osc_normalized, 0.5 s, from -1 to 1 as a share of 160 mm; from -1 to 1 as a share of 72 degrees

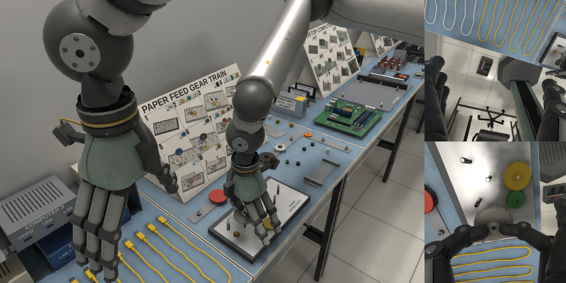R 446 54 871, 1 -5 -100, -93 37 -3, 11, tips 0 -17 128, 23 83 143, 0 12 131, -23 92 138. L 474 341 1120, 0 0 -100, 0 -100 0, 126, tips 0 76 145, 23 -74 147, 0 -74 147, -23 -74 147. Base. Camera 233 533 1426, 44 -71 -55, -87 -49 -5

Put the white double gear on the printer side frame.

[-0.007, -0.002, -0.019, 0.001, 0.005, 0.000, 1.00, 0.000, 0.000, 0.000, 0.000, 0.000, 0.000, 0.000, 0.000, 0.000, 0.000, 0.000, 0.000, 0.000, 0.000, 0.000, 0.000, 0.000, 0.000, -1.00, 0.000, 0.000, 0.000, 0.000, 0.000, 0.000, 0.000, 0.000, 0.000, 0.000, 0.000, 0.000, 0.000, 0.000, 0.000]
